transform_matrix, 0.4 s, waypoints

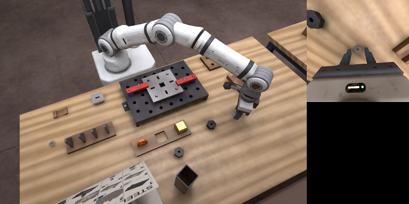R 658 393 804, 0 0 -100, -71 70 0, 42. Base. Camera 909 -76 1522, -53 17 -83, 38 92 -5
matrix: -0.699 -0.715 0.001 0.658 -0.715 0.699 -0.002 0.393 0.001 -0.001 -1.000 0.804; gripper: 0.042
base: 0.000 0.000 0.000

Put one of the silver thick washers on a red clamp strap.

matrix: -0.699 -0.715 0.001 0.658 -0.715 0.699 -0.001 0.392 0.001 -0.001 -1.000 0.791
